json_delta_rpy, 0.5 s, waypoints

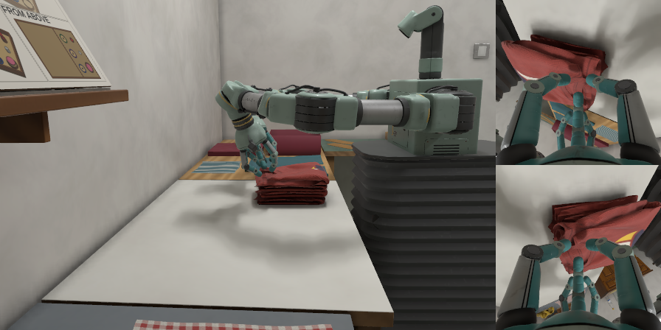R 517 -62 113, -36 27 -89, -74 49 45, 28, tips 0 -22 147, 19 11 146, -19 11 146. L 518 68 112, -36 -27 -89, 74 51 -45, 29, tips 0 22 146, 19 -11 147, -19 -11 146. Base. Camera 501 1302 368, 5 -98 -20, -100 -5 -2

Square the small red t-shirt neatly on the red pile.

{"right": {"position": {"x": -7.2, "y": 3.3, "z": -23.1}, "rotation": {"roll": 0.2, "pitch": 2.9, "yaw": -0.5}, "thumb": {"thumb_x": 0.0, "thumb_y": -0.1, "thumb_z": 0.0}, "index": {"index_x": -0.3, "index_y": -0.1, "index_z": 0.4}, "middle": {"middle_x": 0.6, "middle_y": -0.5, "middle_z": -0.2}}, "left": {"position": {"x": -8.9, "y": 5.1, "z": -22.2}, "rotation": {"roll": -0.5, "pitch": 2.3, "yaw": 0.0}, "index": {"index_x": 0.1, "index_y": 0.0, "index_z": 0.0}, "middle": {"middle_x": 0.2, "middle_y": 0.3, "middle_z": 0.0}}, "base": {"forward": 0.0, "left": 0.1, "turn_left": 0.0}}
